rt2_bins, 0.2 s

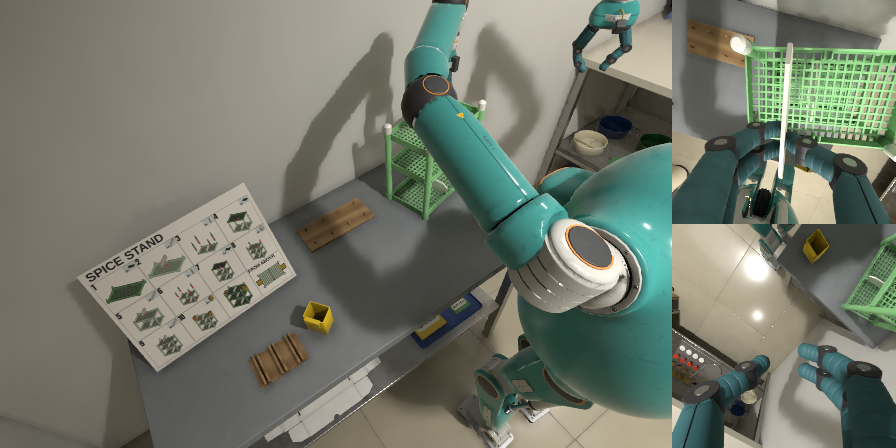R 363 -338 377, 0 0 -100, 73 68 0, 28, tips 0 -23 145, 12 22 146, -12 22 147. L 524 8 333, -2 10 -99, 22 -97 -10, 0, tips 0 7 143, 12 -7 145, -12 -8 145. Base. Camera -89 596 883, 60 -26 -76, -52 -85 -12

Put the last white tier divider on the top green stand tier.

0 128 128 128 128 128 128 199 128 128 128 128 128 128 128 128 128 138 104 116 130 129 130 255 128 128 128 128 128 128 128 128 128 128 128 128
